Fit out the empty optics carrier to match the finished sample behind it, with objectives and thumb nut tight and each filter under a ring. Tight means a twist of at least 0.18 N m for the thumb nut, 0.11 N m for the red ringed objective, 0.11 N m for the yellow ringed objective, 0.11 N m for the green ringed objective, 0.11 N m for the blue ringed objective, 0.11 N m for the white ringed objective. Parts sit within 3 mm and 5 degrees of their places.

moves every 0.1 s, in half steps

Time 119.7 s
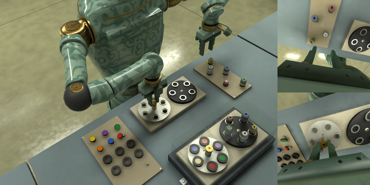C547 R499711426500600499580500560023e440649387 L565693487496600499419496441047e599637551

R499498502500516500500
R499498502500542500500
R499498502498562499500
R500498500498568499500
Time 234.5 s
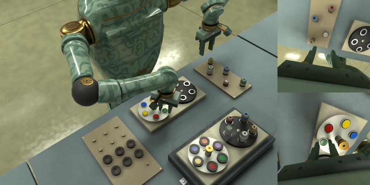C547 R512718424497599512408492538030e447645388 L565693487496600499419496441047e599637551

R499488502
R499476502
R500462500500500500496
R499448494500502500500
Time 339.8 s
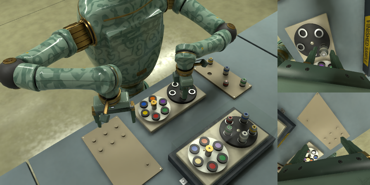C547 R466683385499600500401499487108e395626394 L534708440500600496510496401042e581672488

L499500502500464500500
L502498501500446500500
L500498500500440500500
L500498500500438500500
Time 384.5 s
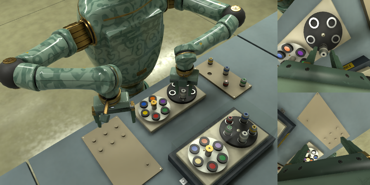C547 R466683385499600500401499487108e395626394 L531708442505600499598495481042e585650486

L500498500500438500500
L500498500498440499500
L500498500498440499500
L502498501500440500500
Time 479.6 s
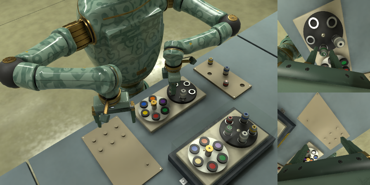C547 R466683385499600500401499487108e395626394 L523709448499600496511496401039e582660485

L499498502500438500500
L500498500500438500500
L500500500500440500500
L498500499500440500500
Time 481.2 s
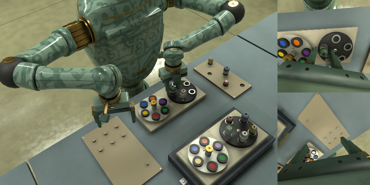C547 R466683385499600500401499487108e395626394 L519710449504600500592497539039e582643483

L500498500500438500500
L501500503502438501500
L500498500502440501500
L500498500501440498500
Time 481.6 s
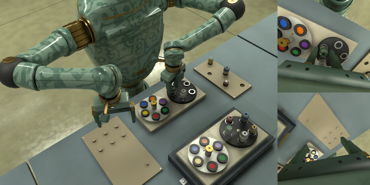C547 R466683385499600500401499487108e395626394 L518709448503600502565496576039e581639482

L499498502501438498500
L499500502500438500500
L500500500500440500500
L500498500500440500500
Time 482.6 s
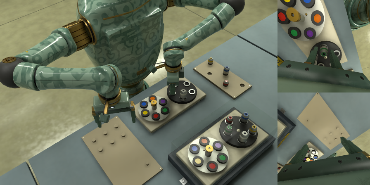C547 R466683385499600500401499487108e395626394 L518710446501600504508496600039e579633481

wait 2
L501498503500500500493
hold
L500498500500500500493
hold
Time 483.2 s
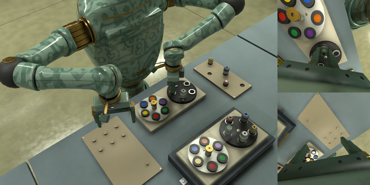C547 R466683385499600500401499487108e395626394 L518709446501600504508496600025e579633482

L499500502500500500493
hold
hold
hold
hold
hold
hold
L500500500
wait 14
L500498500500518500500
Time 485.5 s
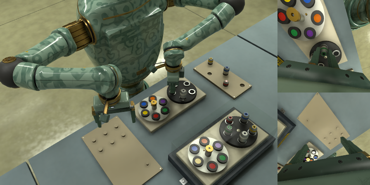C547 R466683385499600500401499487108e395626394 L518709446501600504508496600025e579633481

L500498500500550500500
L500498500500572500500
L500498500500578500500
L499498502500578500500
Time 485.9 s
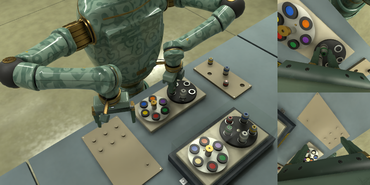C547 R466683385499600500401499487108e395626394 L518709447503600503552496585025e580637482

L499498502500578500500
L499498502499578502500
L499498502499578502500
L499498502500580500500
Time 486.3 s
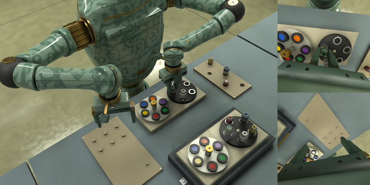C547 R466683385499600500401499487108e395626394 L519709449504600501591496541025e581642483

L499498502500580500500
L499498502499578502500
L499498502499578502500
L499498502500580500500
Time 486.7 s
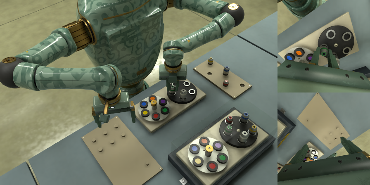C547 R466683385499600500401499487108e395626394 L520709449504600499598496483025e582647483

L499500502500578500500
L499498502499578502500
L499498502500580500500
L499500502500580500500
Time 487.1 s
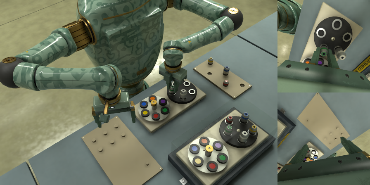C547 R466683385499600500401499487108e395626394 L522709449502600497571496430025e582652484

L499500502500578500500
L499498502500578500500
L501498503500580500500
L501498503500580500500
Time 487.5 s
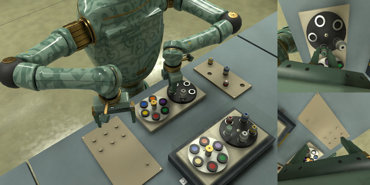C547 R466683385499600500401499487108e395626394 L523709448500600496520496402025e582657485

L501498503500560500500
L499498502502528501500
hold
L499498502500500500500
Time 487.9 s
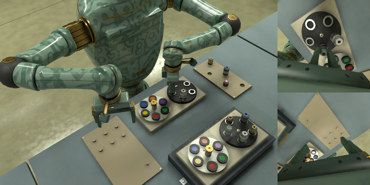C547 R466683385499600500401499487108e395626394 L523709447499600496492496400025e582660485

hold
hold
L501498503500500500514e500518504
Le500518504
hold
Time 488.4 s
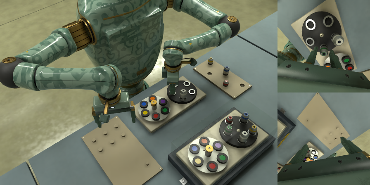C547 R466683385499600500401499487108e395626394 L523709448499600496492496400039e582662485

L500500500
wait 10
L500498500500500500493
hold
hold
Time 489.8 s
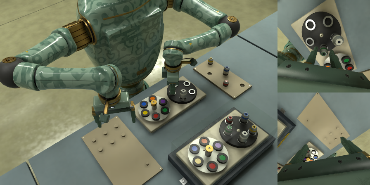C547 R466683385499600500401499487108e395626394 L523709447499600497492496400039e582662485

L499500502500500500504
hold
L499500502500500500493
hold
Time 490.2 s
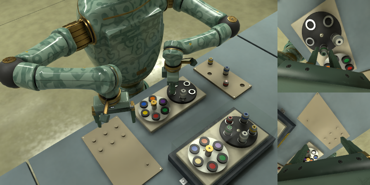C547 R466683385499600500401499487108e395626394 L523709447499600497492496400026e582662485

L500500500500500500493
hold
L499498502500500500493
L499498502500500500504
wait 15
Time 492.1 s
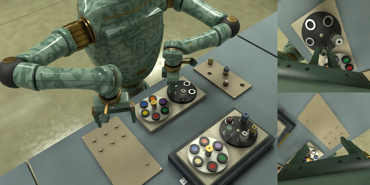C547 R466683385499600500401499487108e395626394 L523709447499600497492496400025e581662485

L499498502500500500514
hold
hold
L500500500
hold
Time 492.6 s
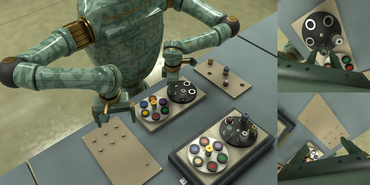C547 R466683385499600500401499487108e395626394 L523709447499600497492496400039e581662485

hold
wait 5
L500500500500486500500
L500500500500462500500
L502498501500444500500
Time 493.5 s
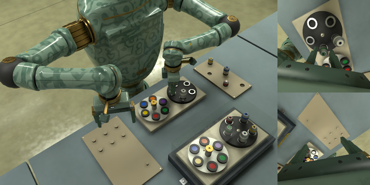C547 R466683385499600500401499487108e395626394 L523710448499600496505496400039e582661485

L501498503500438500500
L499498502500438500500
L499500502500440500500
L500500500500440500500
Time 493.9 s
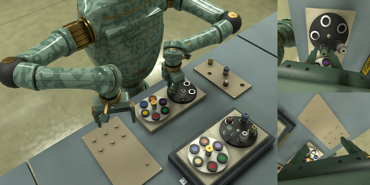C547 R466683385499600500401499487108e395626394 L522709449501600497549497413039e582656484

L500498500500438500500
L500498500500438500500
L499500502500440500500
L499500502500440500500
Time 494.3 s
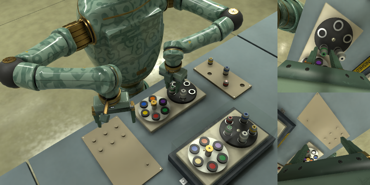C547 R466683385499600500401499487108e395626394 L521710449502600497583497445039e582652484

L497498501500440500500
L500498500500440500500
L500498500500438500500
L499498502500438500500
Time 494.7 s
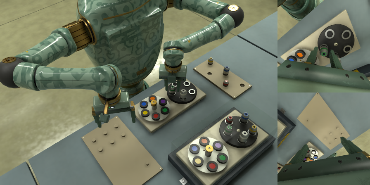C547 R466683385499600500401499487108e395626394 L520709449503600499599497488039e582648483

L499498502500440500500
L502500501500440500500
L500500500500438500500
L499500502500438500500
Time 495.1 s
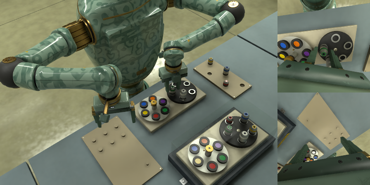C547 R466683385499600500401499487108e395626394 L519710449503600501594497534039e582643483

L499498502500440500500
L501498503500440500500
L500498500500440500500
L500500500502440501500
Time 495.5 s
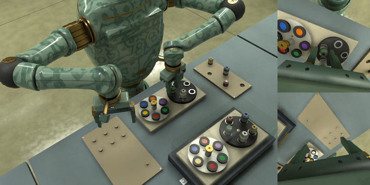C547 R466683385499600500401499487108e395626394 L518709448503600502569497572039e581639482

L500500500502438501500
L500498500501438498500
L499498502501440498500
L499498502500440500500
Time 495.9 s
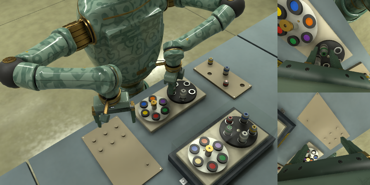C547 R466683385499600500401499487108e395626394 L518709447502600504529496596039e580635482

L500500500500452500500
L499500502500478500500
hold
L500498500
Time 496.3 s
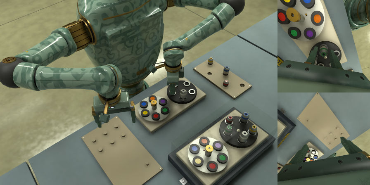C547 R466683385499600500401499487108e395626394 L518709446501600504508496600039e579633481

hold
hold
hold
hold
L499500502500500500493
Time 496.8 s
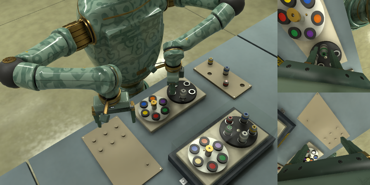C547 R466683385499600500401499487108e395626394 L518709446501600504508496600038e579633481

hold
L500500500500500500493
hold
L500498500500500500493
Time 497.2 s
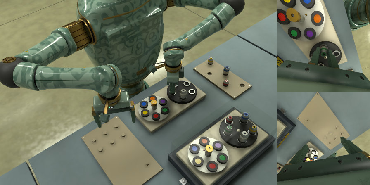C547 R466683385499600500401499487108e395626394 L518709446501600504508496600025e579633481

hold
hold
hold
hold
hold
hold
hold
hold
hold
hold
L499498502
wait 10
L499498502500506500500
L499498502500518500500
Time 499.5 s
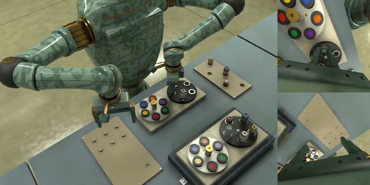C547 R466683385499600500401499487108e395626394 L518709446501600504510496599025e579633481

L499498502500528500500
L499498502500532500500
L500498500500530500500
L500498500500530500500
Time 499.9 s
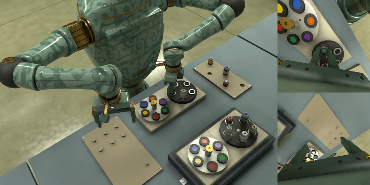C547 R466683385499600500401499487108e395626394 L518709447502600504531496595025e580635482

L500498500500532500500
L500498500500530500500
L500498500500530500500
L500498500500530500500
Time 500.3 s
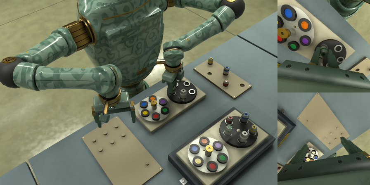C547 R466683385499600500401499487108e395626394 L518709448503600503552496585025e580637482

L500498500500530500500
L500498500500530500500
L499498502499530502500
L499498502499532502500
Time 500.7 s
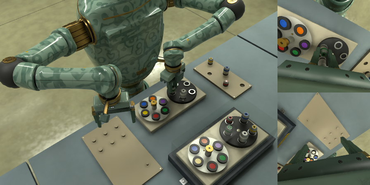C547 R466683385499600500401499487108e395626394 L518709448503600503571496571025e581639482

L499498502500532500500
L500498500500530500500
L500498500500530500500
L500498500500530500500
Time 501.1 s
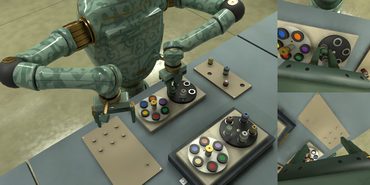C547 R466683385499600500401499487108e395626394 L518709449504600502585496552025e581641482

L500498500500524500500
hold
hold
hold
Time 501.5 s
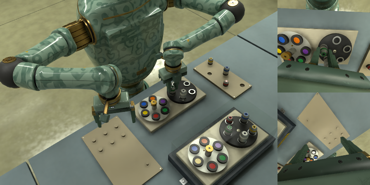C547 R466683385499600500401499487108e395626394 L519709449504600501590496543025e581642482

L500498500500516500500
L500498500500548500500
L499498502499570502500
L499498502499576502500
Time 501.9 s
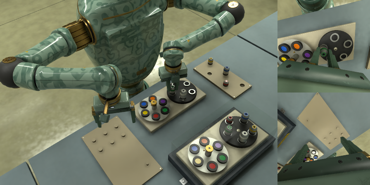C547 R466683385499600500401499487108e395626394 L519709449504600500599496513025e582645483

L500498500500576500500
L500498500500576500500
L500498500499578502500
L500498500499578502500
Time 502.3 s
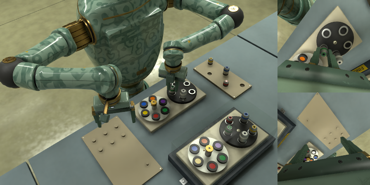C547 R466683385499600500401499487108e395626394 L521709450503600498590496457025e582650484

L500498500500576500500
L499498502500576500500
L499498502499576502500
L499498502499576502500
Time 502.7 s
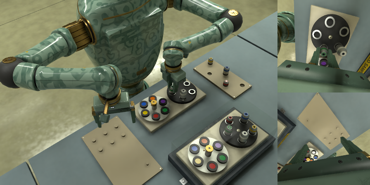C547 R466683385499600500401499487108e395626394 L522710449501600497552496414025e582655484

L499498502500560500500
L499498502500530500500
hold
hold
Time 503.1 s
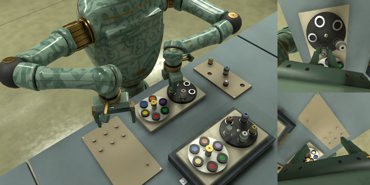C547 R466683385499600500401499487108e395626394 L523710448500600496527496404025e582657485

L499498502500500500514
hold
hold
L500500500
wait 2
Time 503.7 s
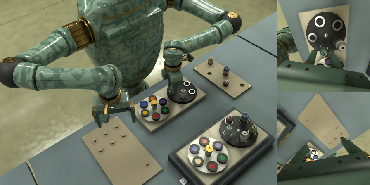C547 R466683385499600500401499487108e395626394 L523710448500600496526496404039e582657485

hold
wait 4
L499500502500486500500
L499500502500462500500
L500498500500444500500
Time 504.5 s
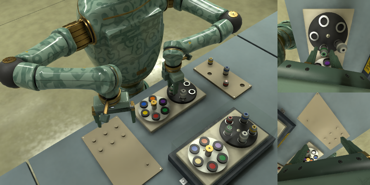C547 R466683385499600500401499487108e395626394 L522710449501600496544496410039e582656484

L500498500500438500500
L499498502500438500500
L499500502500440500500
L500498500500440500500
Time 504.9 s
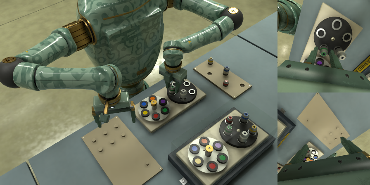C547 R466683385499600500401499487108e395626394 L521710449503600497580496440039e582651484

L499500502500440500500
L499498502500440500500
L499498502500440500500
L500498500500438500500
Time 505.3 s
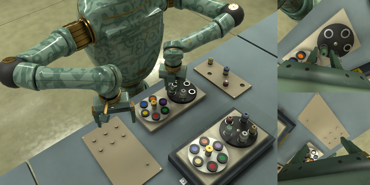C547 R466683385499600500401499487108e395626394 L520709450503600499598496482039e582647483

L500500500500438500500
L500500500500440500500
L499500502500440500500
L499498502500438500500
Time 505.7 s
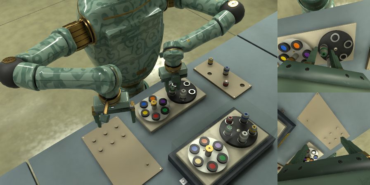C547 R466683385499600500401499487108e395626394 L519710449504600500596496528039e582643483

L499498502500438500500
L500498500500440500500
L500498500500440500500
L502500501503440499500
